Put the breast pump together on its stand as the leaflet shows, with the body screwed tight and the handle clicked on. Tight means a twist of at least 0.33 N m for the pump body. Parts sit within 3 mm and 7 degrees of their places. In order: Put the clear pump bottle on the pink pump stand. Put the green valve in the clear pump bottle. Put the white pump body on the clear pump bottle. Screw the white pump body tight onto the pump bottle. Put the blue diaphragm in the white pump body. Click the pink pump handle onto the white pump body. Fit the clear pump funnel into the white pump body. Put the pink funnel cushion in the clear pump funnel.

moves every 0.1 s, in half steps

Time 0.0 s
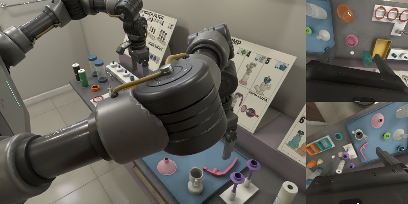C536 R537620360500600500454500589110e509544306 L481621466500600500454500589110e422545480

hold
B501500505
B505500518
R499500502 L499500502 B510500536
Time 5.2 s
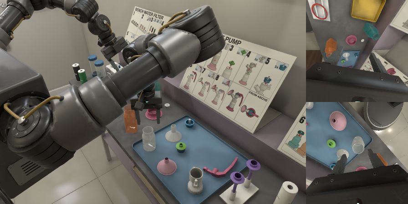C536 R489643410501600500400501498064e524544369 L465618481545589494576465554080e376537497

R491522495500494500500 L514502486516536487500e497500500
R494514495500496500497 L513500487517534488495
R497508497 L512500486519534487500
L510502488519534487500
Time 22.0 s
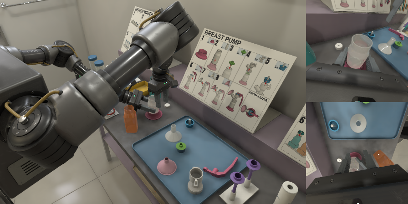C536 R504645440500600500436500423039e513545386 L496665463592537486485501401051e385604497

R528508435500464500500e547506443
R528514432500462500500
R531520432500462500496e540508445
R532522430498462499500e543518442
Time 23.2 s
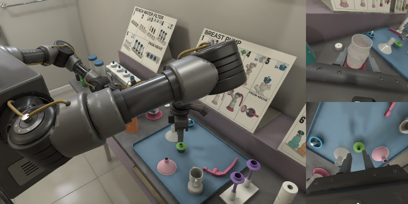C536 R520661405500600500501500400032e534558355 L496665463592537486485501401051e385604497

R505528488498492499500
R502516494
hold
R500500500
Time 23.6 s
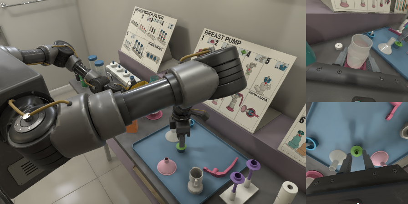C536 R520665403500600500504500400032e534560355 L496665463592537486485501401051e385604497

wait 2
R500506500
R502514501e504520498
R502518501e505528497
R502518501502500501500e506528492
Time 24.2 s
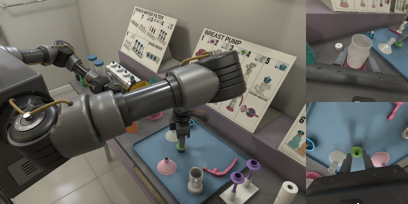C536 R521667403500600500504500400032e535563355 L496665463592537486485501401051e385604497

R500516500e504520495
R498514499
hold
R500504500
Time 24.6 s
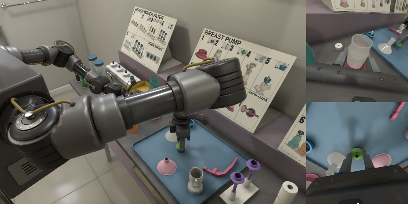C536 R521669403500600500504500400032e535566354 L496665463592537486485501401051e385604497

hold
hold
hold
R500500500500500500476
hold
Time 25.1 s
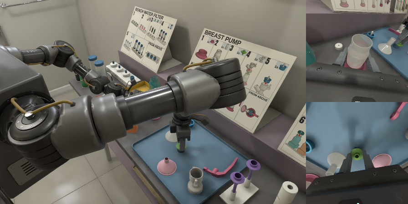C536 R521669403500600500504500400027e535566354 L496665463592537486485501401051e385604497

hold
hold
hold
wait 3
R498486499
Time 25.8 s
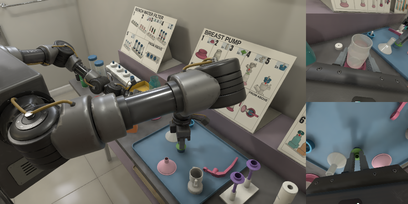C536 R521669403500600500504500400015e535566354 L496665463592537486485501401051e385604497

R498472499
R497458503500498500500
R496450507500496500500
R493444515500492500500
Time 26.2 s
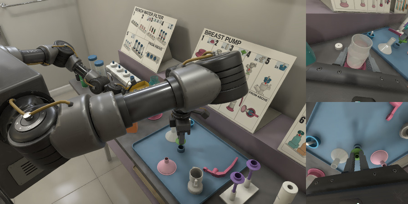C536 R520661404500600501506501400015e535562353 L496665463592537486485501401051e385604497

R488444521500486500500
R483448533500478500500
R481454544500472500500
R476458553500468500500
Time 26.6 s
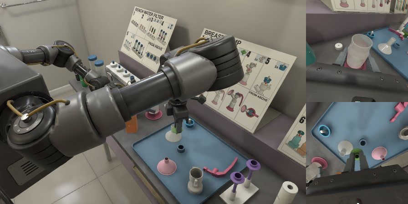C536 R517651411500600501521501402015e532555357 L496665463592537486485501401051e385604497

R472458555500466500500
R472458555500466500500e466466553
R474458554500466500500
R474462554500466500500
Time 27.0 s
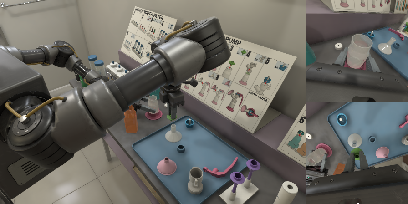C536 R512643422500600500543501410015e527549367 L496665463592537486485501401051e385604497

R472466555500468500500
R471474559500468500500
R470482564500470500500
R470490564500472500500
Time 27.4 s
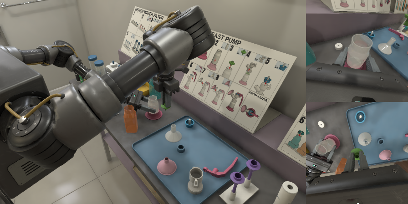C536 R507639434499600500561500421015e520545377 L496665463592537486485501401051e385604497

R470494564500472500500
R469494565501472498500
R467496564501472498500
R467496564500472500500
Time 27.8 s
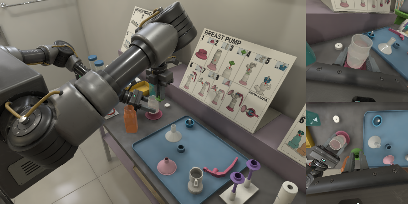C536 R501638446500600500575500434015e511545388 L496665463592537486485501401051e385604497

R469498565500474500500
R469498565502474501500
R469504562503474500500
R475512552501478498500
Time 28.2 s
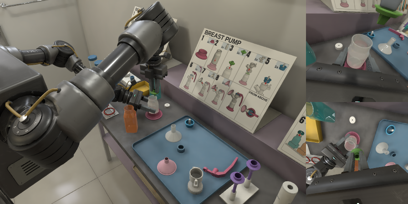C536 R496638458499600500584501446015e500547398 L496665463592537486485501401051e385604497

R478524542501484498500
R487534525500490500500
R494538513
R499534504
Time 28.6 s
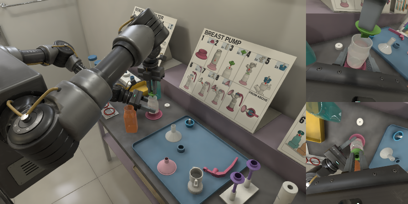C536 R493644464500600500589500454015e494552404 L496665463592537486485501401051e385604497

R500524503
R500514500
hold
hold
hold
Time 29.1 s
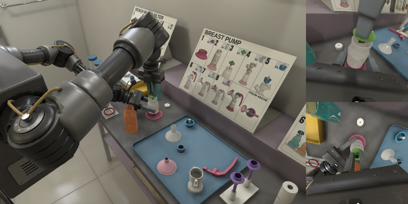C536 R493647464500600500589500454015e494555405 L496665463592537486485501401051e385604497

R500502497
R500504497
R500506497
R500508500
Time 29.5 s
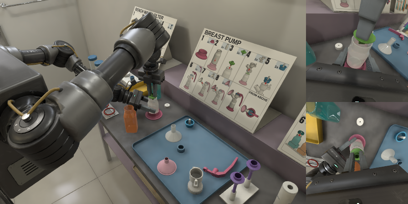C536 R493648464500600500589500453015e495555405 L496665463592537486485501401051e385604497

R498510499
R497512500e496500502
R498510499
R498508499500498500500
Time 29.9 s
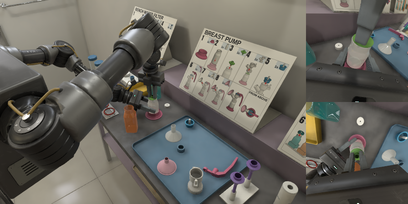C536 R493650464500600500589500454015e494555405 L496665463592537486485501401051e385604497

R500506500
hold
hold
R500504500500500500514
R500504500500500500513
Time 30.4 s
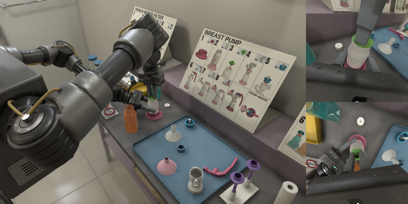C536 R492650464500600500589500454017e494556405 L496665463592537486485501401051e386604497

hold
R501504498
hold
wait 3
R500488500500500500505
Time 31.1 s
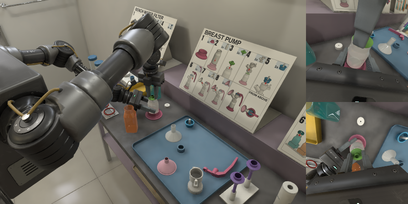C536 R492650464500600500589500454028e494556405 L496665463592537486485501401051e385604497

R501470498500500500513
R506456487
R513456469500498500504
R521466447500496500500
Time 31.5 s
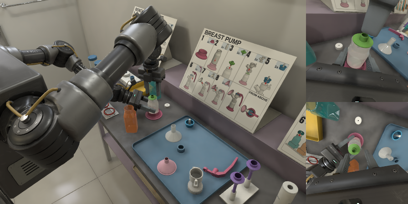C536 R494643460500600500589500455045e496550402 L496665463592537486485501401051e385604497

R528474432500492500504
R534484419500492500500
R538490414499492502503
R539494410499492502500
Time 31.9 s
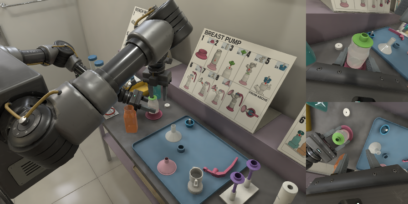C536 R500640445500600501592500460052e508544390 L496665463592537486485501401051e385604497

R538498407499490502504
R536498407500490500500
R534498409500490500504
R536498410498492499500e541482425
